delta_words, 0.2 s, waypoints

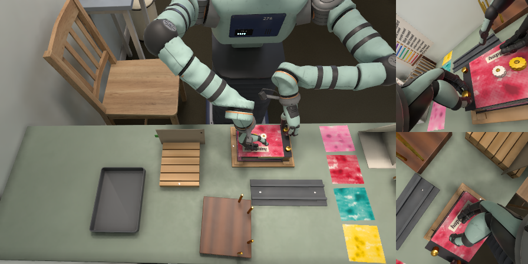R 170 791 341, 80 57 -19, -55 82 13, 35, tips 12 15 104, 20 63 105, 5 62 105. L 270 808 407, 0 100 0, -40 0 92, 13, tips 13 -26 105, 21 -51 105, 5 -53 105. Base. Camera 883, -5 89 45, 100 5 0

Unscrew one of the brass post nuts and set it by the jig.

R right 1 down 3 tipaway 0 open 6t500500500i500500500m500512501 L right 1 down 1 cw 25 open 2t500501500i500499500m500499500 B500500500
